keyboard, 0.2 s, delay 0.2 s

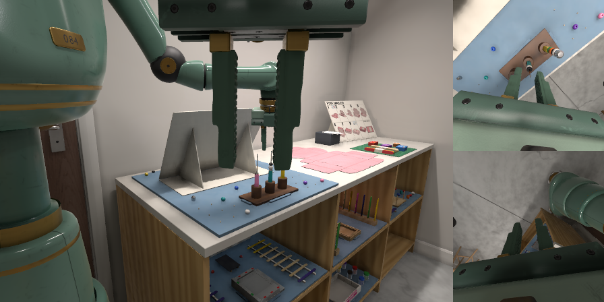R 19 40 176, 0 100 0, -99 0 11, 26. L 138 174 812, 4 99 14, 96 0 -26, 26. Base. Camera 1142, 0 23 97, 100 0 0

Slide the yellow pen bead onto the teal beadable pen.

L> a35 r5 s15
